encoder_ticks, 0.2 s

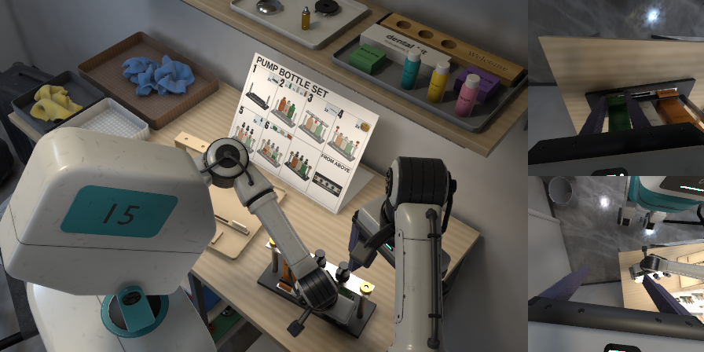R joints 142 33 -100 80 131 -115 52, 396 -194 469, 0 0 -100, 0 100 0, 128. L joints 97 1 -114 92 -103 75 -61, 471 -7 47, 32 15 -94, -42 91 0, 43. Torso joints 375. Base. Camera 16 -464 1226, 35 57 -74, 84 -54 -1
3661,2428,906,2959,3537,740,2641,128,3150,2060,752,3092,879,2905,1356,43,375,0,0,2048

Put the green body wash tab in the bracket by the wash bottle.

3662,2428,906,2959,3537,740,2641,128,3143,2064,746,3089,875,2896,1354,34,375,0,0,2048
